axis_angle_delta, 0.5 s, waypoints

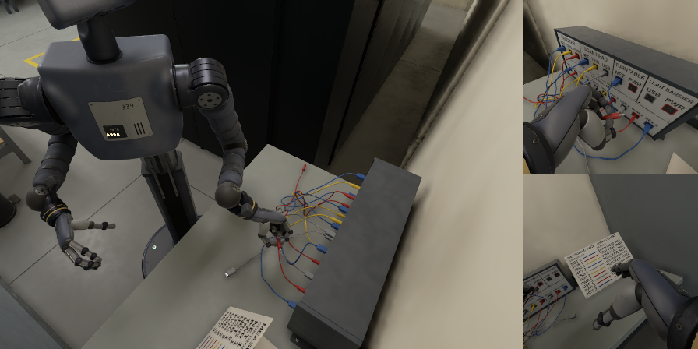R 314 -116 242, 22 86 -46, 97 -14 20, 96, tips 15 -12 123, 21 106 124, 4 106 125, -13 107 122, -28 104 102. L 400 367 191, 64 13 -75, 21 -98 0, 0, tips 13 -34 107, 19 -54 108, 7 -45 63, -10 -44 56, -22 -42 51. Base. Camera 749 209 979, -62 16 -77, 22 98 3

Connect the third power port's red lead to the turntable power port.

right position: 0.0 0.0 0.0; thumb: 0.0 0.0 0.0; index: 0.0 0.0 0.0; middle: 0.0 0.0 0.0; ring: 0.0 0.0 0.0; little: 0.0 0.0 0.0
left position: 2.1 2.1 -1.5; rotation: -0.11 0.28 0.95 28.2; thumb: 0.5 -2.1 -1.3; index: 0.4 1.8 -1.3; middle: 0.0 0.0 0.0; ring: 0.0 0.0 -0.1; little: 0.0 0.0 0.0
base: 0.0 0.0 0.0
